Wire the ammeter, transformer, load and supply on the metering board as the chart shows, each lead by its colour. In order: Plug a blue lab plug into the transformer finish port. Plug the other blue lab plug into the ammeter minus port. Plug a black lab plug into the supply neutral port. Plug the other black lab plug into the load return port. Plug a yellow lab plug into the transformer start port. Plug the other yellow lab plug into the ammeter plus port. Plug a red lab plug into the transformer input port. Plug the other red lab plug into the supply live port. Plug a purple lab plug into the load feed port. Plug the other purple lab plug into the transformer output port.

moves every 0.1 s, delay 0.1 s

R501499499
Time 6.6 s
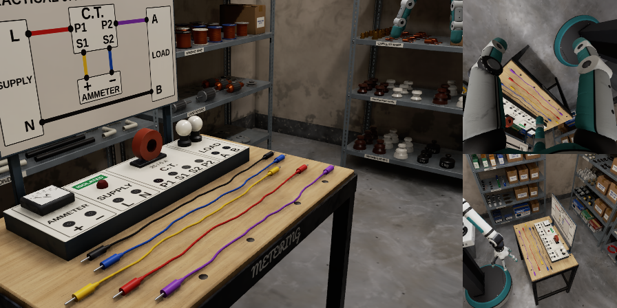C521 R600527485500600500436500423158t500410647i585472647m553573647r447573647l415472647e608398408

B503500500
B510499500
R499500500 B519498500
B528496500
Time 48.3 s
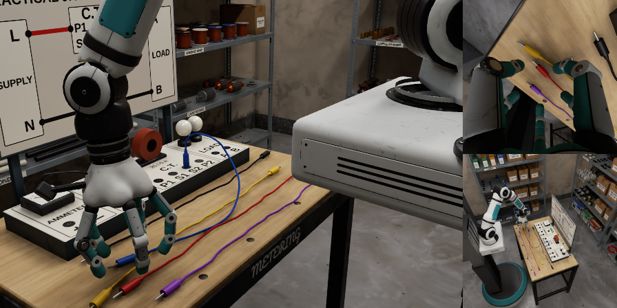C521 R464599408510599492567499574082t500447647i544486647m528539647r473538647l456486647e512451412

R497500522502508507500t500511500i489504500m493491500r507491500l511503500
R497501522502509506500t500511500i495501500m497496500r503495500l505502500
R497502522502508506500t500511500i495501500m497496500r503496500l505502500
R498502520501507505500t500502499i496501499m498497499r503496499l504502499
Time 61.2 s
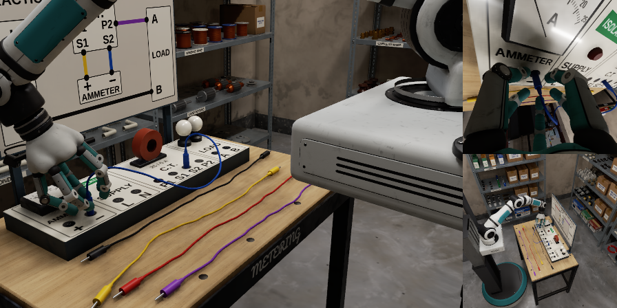C521 R437596450545588514581454535046t500461647i526492646m516522646r484522647l474492646e493483427

R502464498499500501500t500499499i507498500m504506500r496505499l493498500
R507463493498497503500t500493500i510497501m506508501r494508500l490497501
R512468487497493505500t500489500i512496500m508510500r493510500l488496500
R518481480494489507500t500489500i512496500m507510500r493510500l488496500
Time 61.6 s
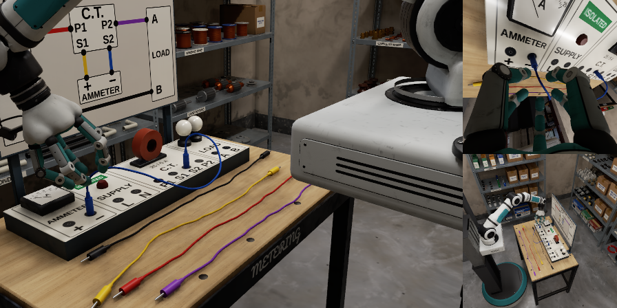C521 R438582449542590513582456537053t500461647i531490646m519526647r481526646l469490647e498472426

R521494475491486509500t500489500i511496500m507510500r493510500l489496500
R522504474490485510500t500489500i511496500m507510500r493510500l489496500
R521510475489485510500t500489500i511496500m507510500r493510500l489497500
R520514476488485509500t500489500i512497500m507510500r493509500l488497500
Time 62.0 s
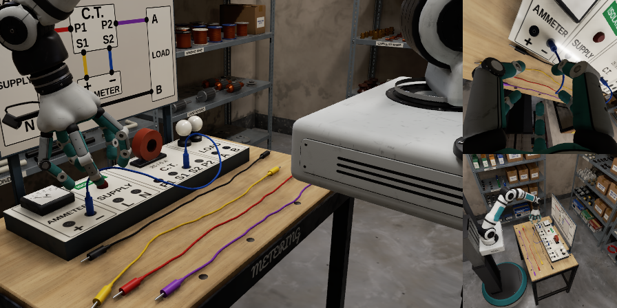C521 R446578439528596509577472558082t500447647i544485646m527538647r473538647l456485647e509456422

R519517477488485508500t500489500i512497500m507509500r493509500l488496500
R517522481488486508500t500489500i511497500m507509500r493509500l489496500
R514526485489487506500t500489500i511496500m507509500r493510500l489496500
R509527490493492503500i508497500m505507500
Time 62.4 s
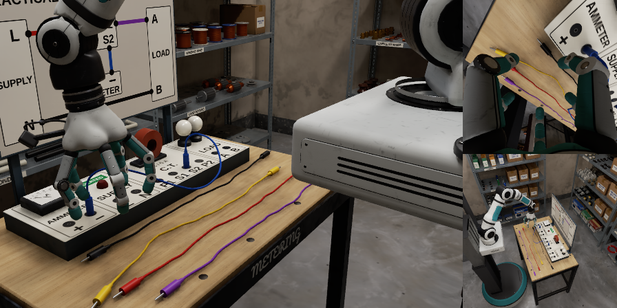C521 R453587428515599496563493577110t500432647i558482647m536549647r464549647l442481647e514451421

R505526494t500497500
R504521497499500501500t500501500l498499500
R503514499t500502500
R502506500t500503500
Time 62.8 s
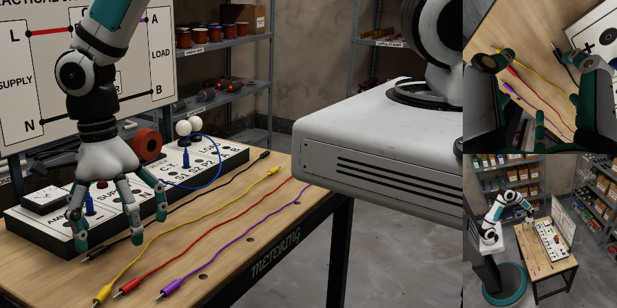C521 R455598425512599491558500582125t500426647i565479647m540555647r460556647l435479647e509455422

Rt500503500
R501499500t500503500
hold
R501500501
R502506504
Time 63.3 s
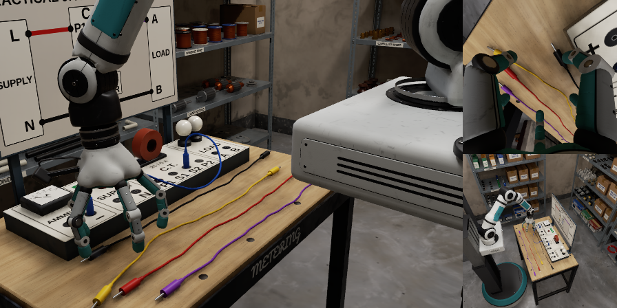C521 R456600425512599491558500582122t500430647i566479647m540556647r460556647l435478647e509456422

R504511507500500499500
R503514506
R502515503
R500512501i504500500
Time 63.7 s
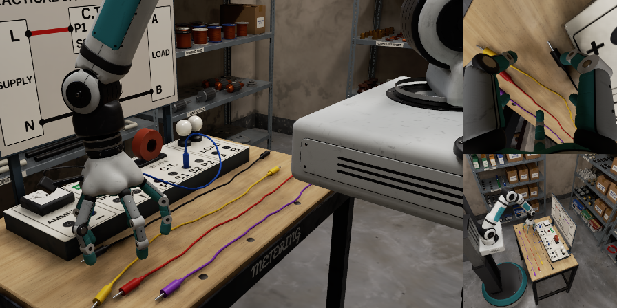C521 R456605427512599491558500582122t500430647i561478647m540556647r460556647l435478647e506459424

R502514500i507500500
R505513497i508500500
R509511494i509500500
R511506493i508501500
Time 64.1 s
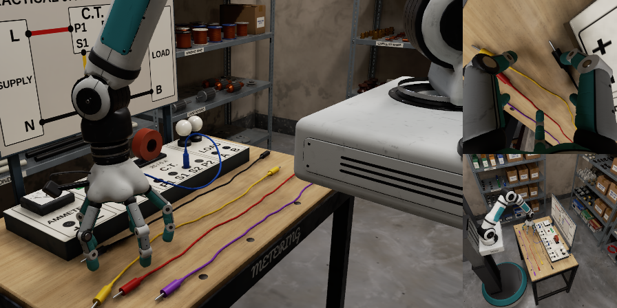C521 R458608426509599492558501582122t500430647i565478647m540556647r460556647l434478647e506459423

R515500491499500497500
R517498490i499500500
R515497490i496500500
R508494494
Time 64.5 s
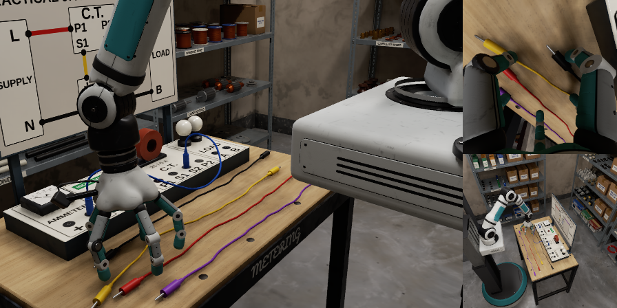C521 R464609421513599491558500582122t500431647i569479647m540556647r460556647l434478647e507458421

R503490499t500502500i499499500m499499500r501499500l500501500
R501487501t500505500i497500500m497496500r503496500l504502500
R500486501t500508500i494501500m495494500r505493500l507503500
R498487501500500502500t500510500i491503500m494492500r506492500l510503500
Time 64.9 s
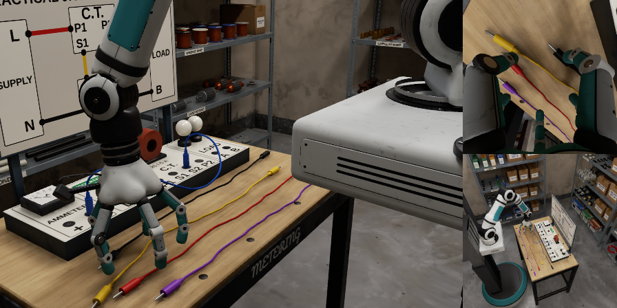C521 R464605421513599491558500582116t500434647i566479647m539553647r461553647l436480647e509456421

R496488502501500503500t500508500i490503500m494491500r506491500l511503500
R494489504501500504500t500505500i489504500m494491500r507491500l511503500
R492492504501500505500t500504500i489504500m493491500r507490500l511503500
R490495505501500505500t500505500i489504500m493491500r507490500l511504500
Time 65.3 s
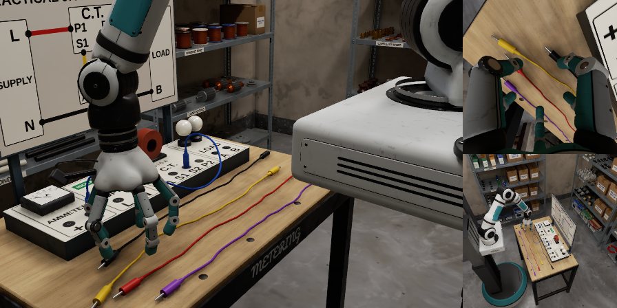C521 R462600422508599492558502582093t500443647i554482647m532543647r469543647l449483647e512452421

R490498505501500505500t500508500i489504500m493490500r507490500l511504500
R490500505501500505500t500510500i489504500m493490500r507491500l511504500
R490501505501500505500t500511500i489503500m493490500r507491500l511504500
R491501505501500505500t500511500i489503500m497495500r503495500l506502500
